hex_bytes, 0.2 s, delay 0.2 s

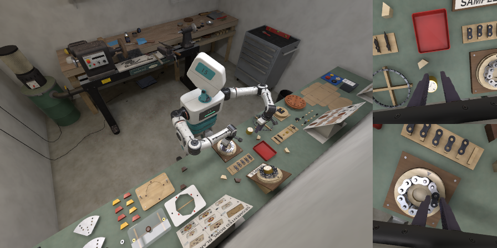R 305 1164 650, 0 100 0, -65 0 -76, 27. L 589 1088 772, -1 100 0, -84 0 -55, 32. Base. Camera 2095, -1 79 61, 100 1 0

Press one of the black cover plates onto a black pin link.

80180080D800800800D5D800800800800800800BFF800800800
